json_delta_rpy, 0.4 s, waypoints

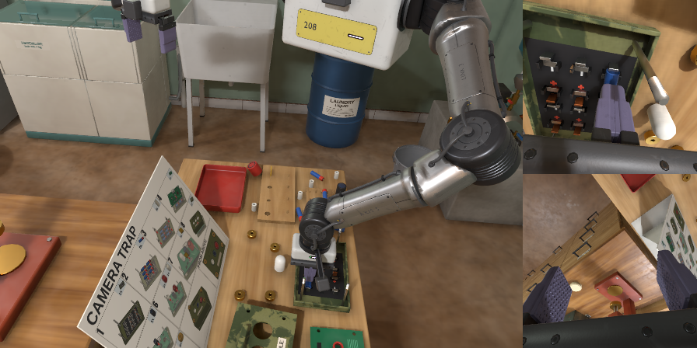R 409 -300 472, 0 0 -100, 0 100 0, 94. L 449 177 42, 0 0 -100, 44 -90 0, 0. Base. Camera 1013 372 803, -67 -40 -63, -55 84 4

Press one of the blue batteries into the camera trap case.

{"left": {"position": {"x": -0.1, "y": 0.1, "z": -4.0}, "rotation": {"roll": 0.0, "pitch": 0.1, "yaw": 0.1}}, "base": {"forward": -0.2, "left": -0.1, "turn_left": 0.0}}
